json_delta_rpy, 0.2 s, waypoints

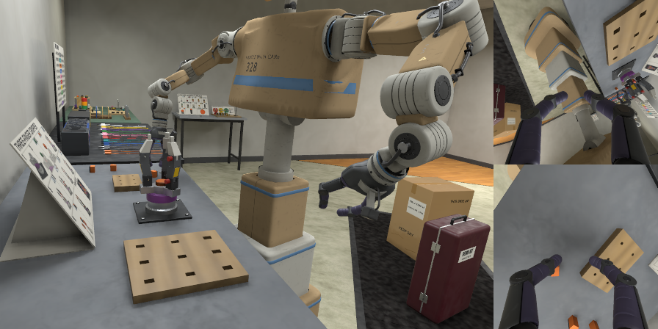R 258 -433 75, 16 15 -98, 91 37 20, 43, tips 0 -30 146, 0 29 147. L 265 428 188, -19 -67 -72, 74 -57 34, 25, tips 0 21 146, 0 -20 147. Base. Camera 822 789 422, -63 -73 -24, -77 64 8

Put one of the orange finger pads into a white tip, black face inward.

{"right": {"position": {"x": -9.6, "y": -41.8, "z": -12.5}, "rotation": {"roll": -5.9, "pitch": 7.1, "yaw": -2.9}}, "left": {"position": {"x": 0.2, "y": 0.0, "z": -0.1}, "index": {"index_x": 0.0, "index_y": 0.0, "index_z": -0.1}}}
